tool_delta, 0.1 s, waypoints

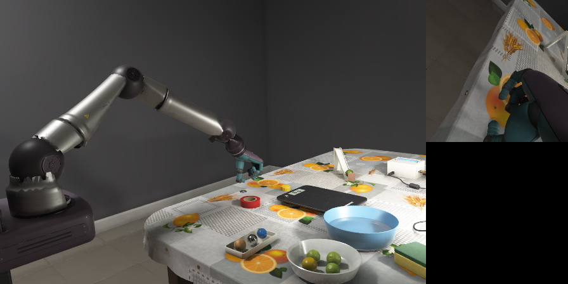R 106 391 1279, 0 100 0, 78 0 62, 21, tips 16 22 106, 17 72 108, 6 44 75, -10 40 66, -22 39 59. Camera 1151, -1 18 98, 100 6 0

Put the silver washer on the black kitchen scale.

R481475494500500499499t500499500i500500500m500500500r500500500l500500500
